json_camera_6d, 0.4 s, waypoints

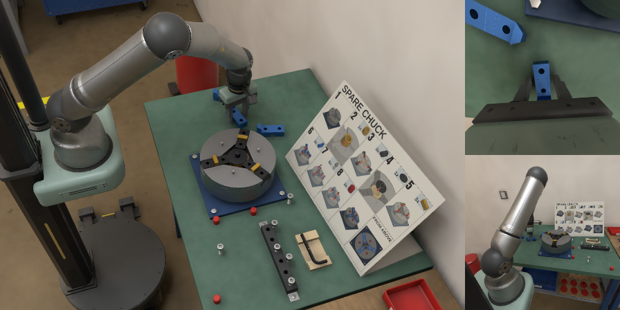R 15 -127 1541, -2 63 78, -85 40 -34, 45. Base. Camera 1140, 1 -63 -78
{"arm": {"position": [0.015, -0.127, 1.541], "rotation": [0.524, 0.668, -0.528, -0.851, 0.397, -0.343], "gripper": 0.045}, "base": [0.000, 0.000, 0.000]}

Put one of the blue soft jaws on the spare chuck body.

{"arm": {"position": [0.015, -0.125, 1.543], "rotation": [0.525, 0.665, -0.531, -0.851, 0.403, -0.337], "gripper": 0.005}, "base": [0.000, 0.000, 0.000]}
